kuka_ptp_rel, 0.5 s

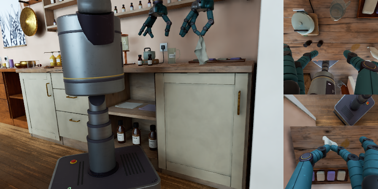R joints -11 61 21 66 -39 80 -92, 742 58 1129, -15 -12 -98, -70 71 2, 0, tips 0 -16 233, 37 124 232, 0 10 234, -37 139 227. L joints -26 24 -51 114 0 42 113, 562 400 1157, 1 0 -100, 70 -71 1, 104, tips 0 68 232, 37 -160 210, 0 -65 234, -37 -164 207. Torso joints 242. Camera -14 -1203 992, 24 95 -20, 97 -25 -5

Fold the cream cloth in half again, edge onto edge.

R: PTP_REL {A1 -3.31, A2 4.37, A3 -0.38, A4 -12.43, A5 0.63, A6 8.75, A7 -3.31}
R: GRIP(0.5)
L: PTP_REL {A1 -0.06, A2 -0.02, A3 -0.02, A4 0.03, A5 -0.02, A6 -0.01, A7 0.04}
L: GRIP(104.5)
